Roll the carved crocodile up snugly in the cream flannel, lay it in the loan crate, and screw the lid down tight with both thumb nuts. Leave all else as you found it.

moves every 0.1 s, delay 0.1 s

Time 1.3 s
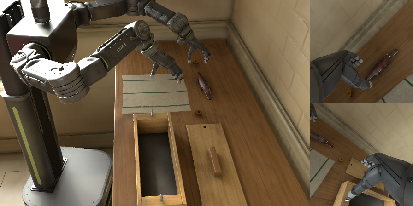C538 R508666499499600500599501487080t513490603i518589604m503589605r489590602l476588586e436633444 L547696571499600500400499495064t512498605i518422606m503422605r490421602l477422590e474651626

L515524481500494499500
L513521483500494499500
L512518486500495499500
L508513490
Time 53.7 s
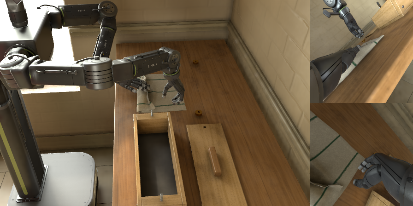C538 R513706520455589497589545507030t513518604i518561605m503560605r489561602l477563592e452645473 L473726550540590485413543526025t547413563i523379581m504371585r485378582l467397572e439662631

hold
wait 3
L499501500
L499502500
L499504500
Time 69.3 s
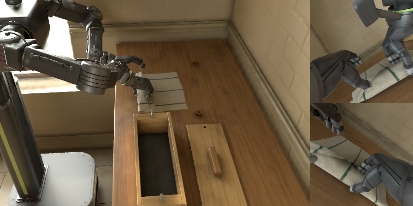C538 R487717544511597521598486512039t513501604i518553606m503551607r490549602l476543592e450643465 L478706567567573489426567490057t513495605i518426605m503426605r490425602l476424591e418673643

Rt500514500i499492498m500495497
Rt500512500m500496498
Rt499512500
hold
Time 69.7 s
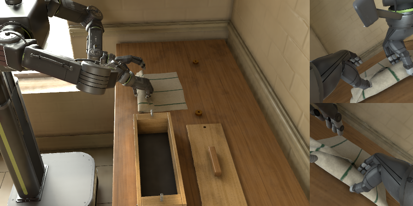C538 R487718544511597521598486512038t513501604i517553606m503551606r490548602l476545592e450643465 L478706567567573489426567490057t513495605i518426605m503426605r490425602l476424591e418673643

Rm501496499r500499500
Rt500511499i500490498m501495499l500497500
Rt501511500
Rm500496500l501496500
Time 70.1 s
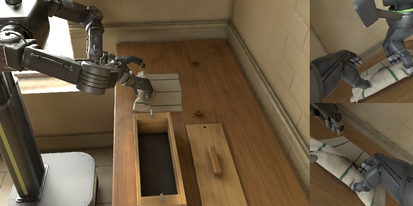C538 R487718544511597521598486512029t512507604i518551606m504546605r490547602l476544592e450643465 L479706567567573489426567490057t513495605i518426605m503426605r490425602l476424591e418673643

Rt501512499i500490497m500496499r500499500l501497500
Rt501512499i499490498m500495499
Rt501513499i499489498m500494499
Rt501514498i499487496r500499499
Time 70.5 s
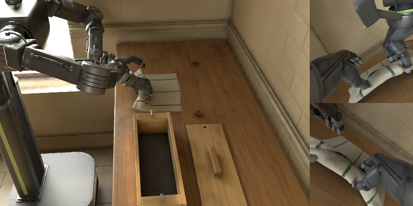C538 R487718544511597521598486512019t513513604i518547607m504543605r490546602l477540592e450644465 L479706567567573489426567490057t513495605i518426605m503426605r490425602l476424591e418673643

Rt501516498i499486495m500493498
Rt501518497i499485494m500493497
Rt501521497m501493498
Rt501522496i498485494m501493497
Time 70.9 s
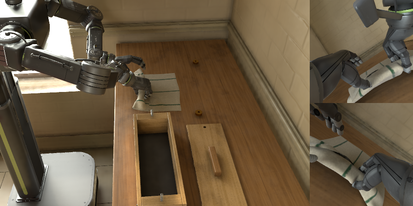C538 R487718544511597521598486512019t512511604i520545606m503540605r490545601l477540592e450643465 L479706567567573489426567490057t513495605i518426605m503426605r490425602l476424591e418673643

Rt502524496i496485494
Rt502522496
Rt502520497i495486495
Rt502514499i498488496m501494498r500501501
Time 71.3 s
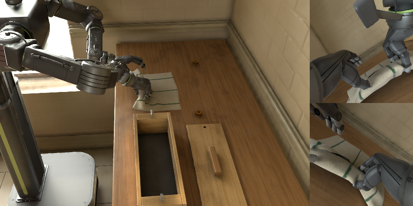C538 R487718544511597521598487512017t512513604i518545606m503541606r490546601l477540592e450644465 L478706567567573489426567490057t513495605i518426605m503426605r490425602l476424591e418673643

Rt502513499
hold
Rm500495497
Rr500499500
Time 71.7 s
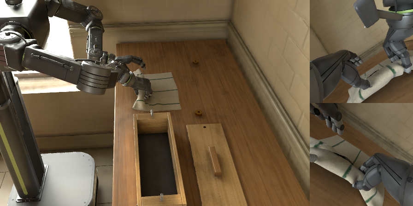C538 R487718544511597521598487512018t512512604i518545606m504540607r490547602l477540592e450644465 L479706567567573489426567490057t513495605i518426605m503426605r490425602l476424591e418673643

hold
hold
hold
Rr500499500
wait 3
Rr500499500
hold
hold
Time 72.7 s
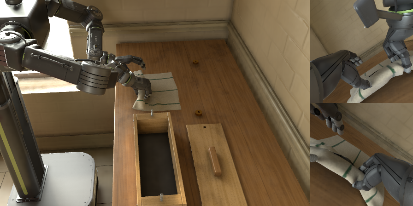C538 R487718544511597521598487512018t512512604i518545606m503540606r490544602l477540592e450644465 L479706567567573489426567490057t513495605i518426605m503426605r490425602l476424591e418673643

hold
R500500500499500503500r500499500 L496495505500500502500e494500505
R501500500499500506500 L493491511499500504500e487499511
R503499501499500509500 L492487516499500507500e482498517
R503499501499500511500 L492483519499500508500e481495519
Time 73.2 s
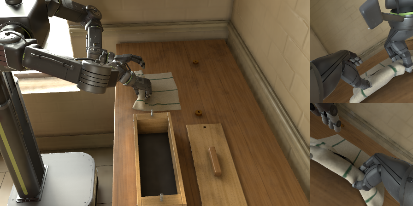C538 R487718544506598520599492512018t512512604i518545606m503540606r490543602l477540592e450642466 L477704570565575489424564490057t513495605i518426605m503426605r490425602l476424591e414673646

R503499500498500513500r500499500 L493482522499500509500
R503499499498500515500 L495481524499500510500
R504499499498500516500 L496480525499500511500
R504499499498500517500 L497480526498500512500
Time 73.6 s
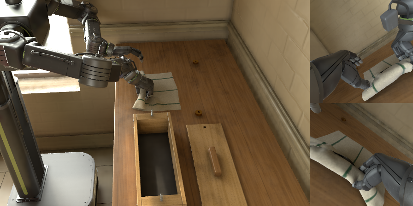C538 R488718544488598518599510512018t512512604i518545606m503540606r490542602l477540592e451638468 L475697579554583488416553489057t513495605i518426605m503426605r490425602l476424591e409668653

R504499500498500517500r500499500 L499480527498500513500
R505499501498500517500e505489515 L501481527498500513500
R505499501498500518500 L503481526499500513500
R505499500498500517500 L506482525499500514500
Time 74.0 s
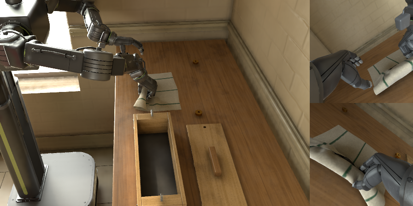C538 R489718544472595515596527512018t512512604i518545606m503540606r490541602l477540592e453635472 L475693586543589486410542488057t513495605i518426605m503426605r490425602l476424591e406659660

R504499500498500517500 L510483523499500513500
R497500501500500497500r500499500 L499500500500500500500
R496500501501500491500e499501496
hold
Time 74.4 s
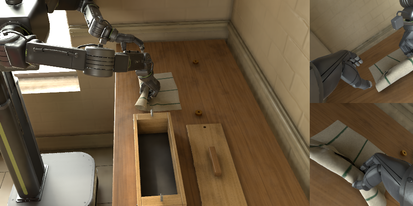C538 R489718544467593514594532511018t512512605i518545606m503540606r490541602l477540592e453634474 L475692587542589486410541488057t513495605i518426605m503426605r490425602l476424591e406658660

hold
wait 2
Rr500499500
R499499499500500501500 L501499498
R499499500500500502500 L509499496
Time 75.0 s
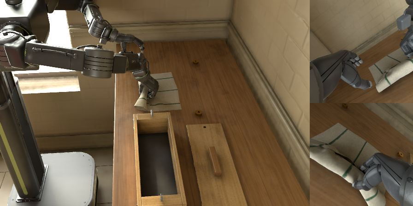C538 R489718544470594515595528512018t512512605i518545606m503540606r490540602l477540592e453635473 L475692587542589486410541488057t513495605i518426605m503426605r490425602l476424591e406658660

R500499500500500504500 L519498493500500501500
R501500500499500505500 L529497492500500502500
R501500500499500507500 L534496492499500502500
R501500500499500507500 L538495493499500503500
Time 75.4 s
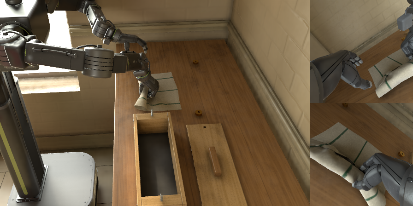C538 R489718544465593514593534511018t512512605i518545606m503540606r490539602l477540592e453635474 L483692584541590486409539488057t513495605i518426605m503426605r490425602l476424591e411659657

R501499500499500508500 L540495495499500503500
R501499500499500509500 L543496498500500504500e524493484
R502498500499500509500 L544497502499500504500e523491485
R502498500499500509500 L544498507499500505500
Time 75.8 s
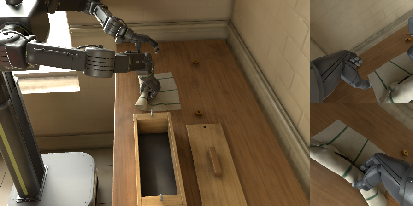C538 R490718544457589513590541511018t512512605i518545606m503540606r490539602l477540592e454636476 L495691583537592485407536488057t513495605i518426605m503426605r490425602l476424591e418657652

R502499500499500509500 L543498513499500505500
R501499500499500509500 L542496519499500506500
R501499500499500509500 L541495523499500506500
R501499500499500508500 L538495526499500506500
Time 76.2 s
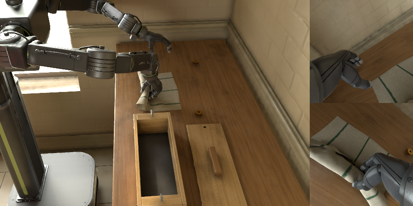C538 R490718544447584512585552510018t513512605i518545606m503540606r490539602l477540592e454638478 L511691589530594484405528488057t513495605i518426605m503426605r490425602l476424591e423654649

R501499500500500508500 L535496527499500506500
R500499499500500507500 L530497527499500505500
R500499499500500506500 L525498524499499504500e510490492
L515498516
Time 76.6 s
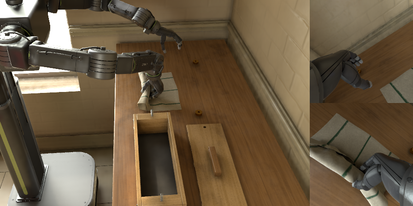C538 R491718544441580512580559510017t513512605i518545606m503539606r490539602l477540592e454641480 L521690597523596483403521487057t513495605i518426605m503426605r490425602l476424591e427651647

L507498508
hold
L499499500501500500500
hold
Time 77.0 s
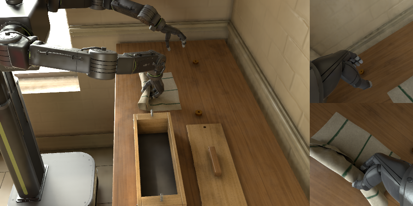C538 R491718544439579512579560510017t513512605i518545606m503539606r490539602l477540592e454641481 L523690599523596483403521487057t513495605i518426605m503426605r490425602l476424591e427650646

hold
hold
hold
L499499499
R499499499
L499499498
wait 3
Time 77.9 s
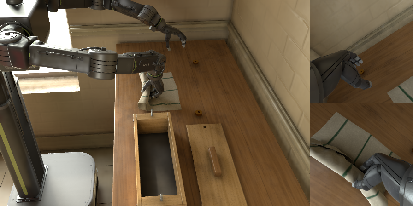C538 R491718544439579512579560510017t513512605i518545606m503539606r490539602l477540592e454641481 L523690599523596483403521487057t513495605i518426605m503426605r490425602l476424591e427650646

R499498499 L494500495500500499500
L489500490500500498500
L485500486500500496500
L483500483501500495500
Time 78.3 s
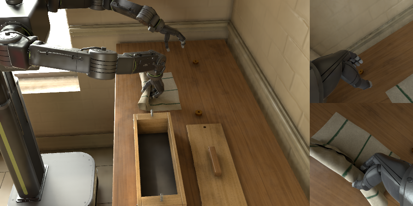C538 R491718544439579512579560510017t513512605i518545606m503539606r490539602l477540592e454641481 L520690596525595484404523487057t513495605i518426605m503426605r490425602l476424591e427651647

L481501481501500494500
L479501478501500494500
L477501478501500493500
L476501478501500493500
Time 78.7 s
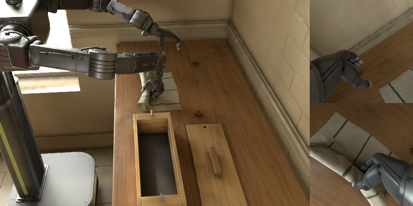C538 R491718544439579512579560510017t513512605i518545606m503539606r490539602l477540592e454641481 L514691590532594485406530487057t513495605i518426605m503426605r490425602l476424591e425654647

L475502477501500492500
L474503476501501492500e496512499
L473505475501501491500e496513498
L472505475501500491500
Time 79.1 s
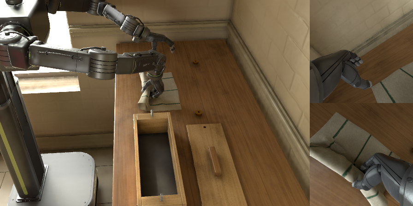C538 R491718544439579512579560510017t513512605i518545606m503539606r490539602l477540592e454641481 L507692583539591486408538488057t513495605i518426605m503426605r490425602l476424591e423658648

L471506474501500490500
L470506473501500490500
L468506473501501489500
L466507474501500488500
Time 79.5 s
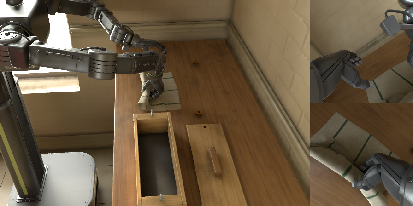C538 R491718544439579512579560510017t513512605i518545606m503539606r490539602l477540592e454641481 L499694575549586487413548488057t513495605i518426605m503426605r490425602l476424591e421664646

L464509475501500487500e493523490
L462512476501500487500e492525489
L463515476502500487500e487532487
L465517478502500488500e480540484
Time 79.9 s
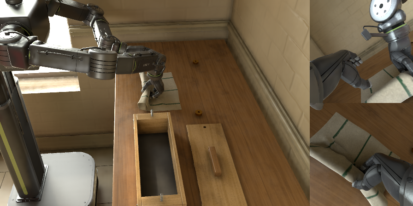C538 R491718544439579512579560510017t513512605i518545606m503539606r490539602l477540592e454641481 L486698566562577489422562489057t513495605i518426605m503426605r490425602l476424591e418672643

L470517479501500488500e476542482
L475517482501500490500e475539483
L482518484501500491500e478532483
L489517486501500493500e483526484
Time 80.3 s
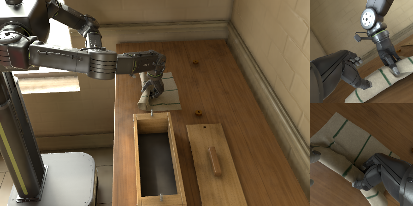C538 R491718544439579512579560510017t513512605i518545606m503539606r490539602l477540592e454641481 L479702561570571489428569490057t513495605i518426605m503426605r490425602l476424591e411685637

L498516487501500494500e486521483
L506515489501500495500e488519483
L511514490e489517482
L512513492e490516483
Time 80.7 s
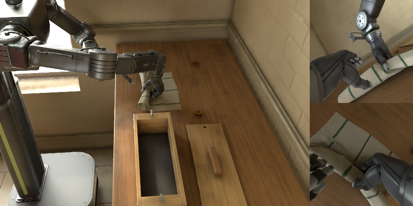C538 R491718544439579512579560510017t513512605i518545606m503539606r490539602l477540592e454641481 L481707557574567490433573491057t513495605i518426605m503426605r490425602l476424591e407692632

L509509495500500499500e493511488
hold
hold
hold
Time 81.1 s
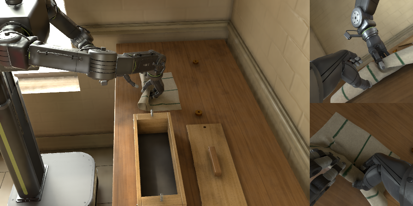C538 R491718544439579512579560510017t513512605i518545606m503539606r490539602l477540592e454641481 L483710556574566490433574491057t513495605i518426605m503426605r490425602l476424591e405694629

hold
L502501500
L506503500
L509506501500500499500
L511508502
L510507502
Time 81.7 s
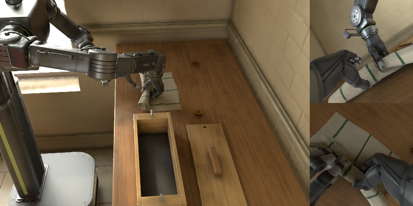C538 R491718544439579512579560510017t513512605i518545606m503539606r490539602l477540592e454641481 L486711556575566490434574491057t513495605i518426605m503426605r490425602l476424591e405694628

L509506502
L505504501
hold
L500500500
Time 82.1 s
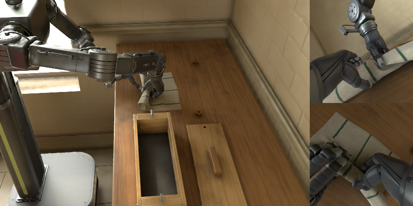C538 R491718544439579512579560510017t513512605i518545606m503539606r490539602l477540592e454641481 L488713557575565490434574491057t513495605i518426605m503426605r490425602l476424591e406694627

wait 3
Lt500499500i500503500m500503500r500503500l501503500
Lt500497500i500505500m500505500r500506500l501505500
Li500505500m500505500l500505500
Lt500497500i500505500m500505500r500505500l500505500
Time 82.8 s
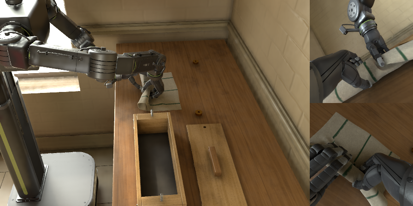C538 R491718544439579512579560510017t513512605i518545606m503539606r490539602l477540592e454641481 L488713557575565490434574491051t513494605i518430605m503430605r490430602l477429592e406694627

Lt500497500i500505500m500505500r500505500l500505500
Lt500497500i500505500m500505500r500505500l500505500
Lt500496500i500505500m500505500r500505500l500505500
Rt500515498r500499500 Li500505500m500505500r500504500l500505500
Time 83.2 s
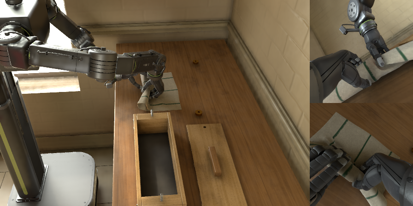C538 R491718544439579512579560510017t513512605i518545606m503539606r490539602l477540592e454641481 L488713557575565490434574491044t513492605i517435605m503435605r490435602l477435592e406694627

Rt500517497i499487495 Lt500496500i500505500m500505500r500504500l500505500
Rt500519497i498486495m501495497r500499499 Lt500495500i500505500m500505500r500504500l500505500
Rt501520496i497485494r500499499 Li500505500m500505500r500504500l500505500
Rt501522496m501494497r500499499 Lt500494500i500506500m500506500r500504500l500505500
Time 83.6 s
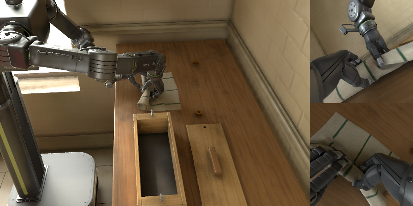C538 R491718544439579512579560510017t513513604i518545606m503539606r490538602l477540592e454641481 L488713557575566490434574491036t513490605i517441606m503441606r490440602l477441592e406694627

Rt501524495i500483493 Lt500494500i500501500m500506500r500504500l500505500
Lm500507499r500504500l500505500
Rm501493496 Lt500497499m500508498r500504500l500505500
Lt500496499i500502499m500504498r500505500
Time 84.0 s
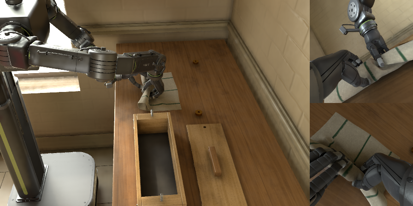C538 R491718544439579512580560510016t514513604i520545606m504539606r490538601l477540592e454641481 L488713557575566490434574491034t513490605i518442606m503444607r490445602l477447592e406694627

Rt500525495 Lt500490499i500504499m500504498r500505500
R498499500 Lt501484498i500507499m501505498
Lt501480497i500508498m501506498r500504500
Li500507498
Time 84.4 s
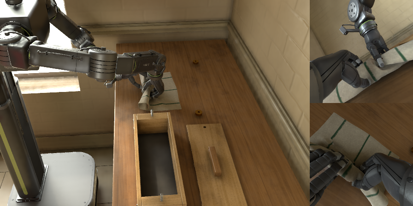C538 R491718544440579512580560509016t514513604i521545606m505539606r490538601l477540592e454641481 L488713557575566490434574491033t513490604i518444605m503445606r490447603l476449592e406694627

hold
L500500500500500499500
hold
hold
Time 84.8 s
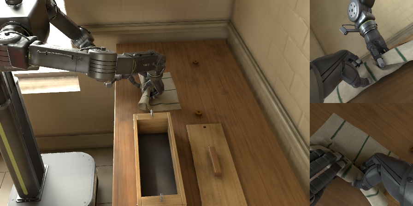C538 R491718544440579512580560509016t514513604i521545606m505539606r490538601l477540592e454641481 L488713557575566490434574491031t513489604i518445605m504445606r489447603l477449592e406694628

R498496501 L500498500
R498494501 L500496500
R498491501 L500493500
R498490500 L500491500
R497490500 L500490500
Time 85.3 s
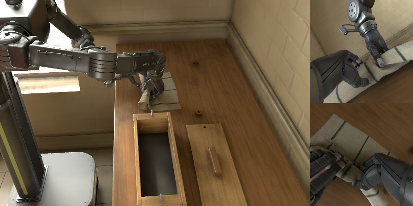C538 R491716544440579512580559509016t514513604i521545606m505539606r490538601l477540592e454640481 L488712557575566490434574491031t514488604i518444605m504445606r489448603l477449592e406694628

R497491500e501494501 L500492500
L500494500
hold
hold
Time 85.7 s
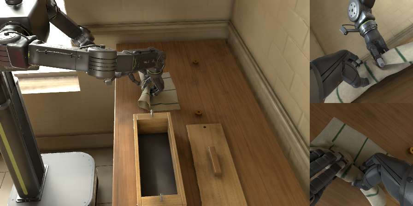C538 R491714544440579512580559509016t514513604i521545606m505539606r490538601l477540592e454638480 L488709557575566490433574491031t513488604i518445605m504445606r489448603l477449592e406693628

hold
hold
L499499500500500500500
hold
hold
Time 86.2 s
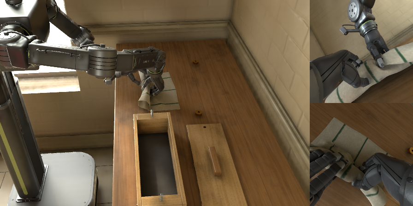C538 R491714544440579512580559509016t514513604i521545606m505539606r490538601l477540592e454638480 L488709557574566489433574491030t514488604i518445605m504445606r489448603l477449592e406693628

hold
Lm500506498
Lt500487499i500503500m500502499r500499499l500496501
Lt499497500i500492500m500492499r500489500l499486502
Lt499506500i500484500m500484499r500484500l500479500
Lt500509500i500483499m500484499r500482499l500481498
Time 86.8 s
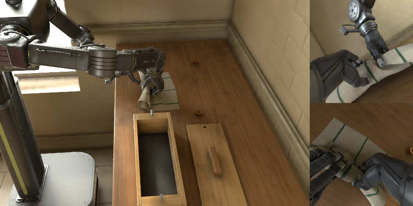C538 R491714544440579512580560509016t514513604i521545606m505539606r490538601l477540592e454638480 L488709557574566489433574491037t513487604i518437605m504437605r489438603l476436594e406693628

Lt500510500i500489500l501489498
Lt500507500
Lt500503500
Rt501523496i496485494m499494497 Lt500499500r500499500
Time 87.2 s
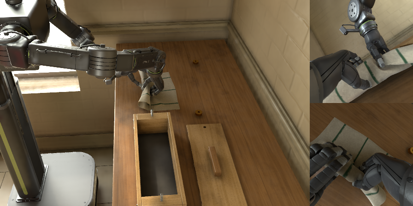C538 R491714544439579512579560510016t513514604i521545606m505539606r490538601l477540592e454638480 L488709557574566490433574491058t513497604i518426605m503427605r489427602l477425592e406693628

Rt500517498i496488496m499496498r500501501 L500501500500500498500
Rt500514498i498489496 L502502500501500495500
Ri501488496 L503504500501499493500
Rt500516498i500487496 L504504500501499492500l500499500
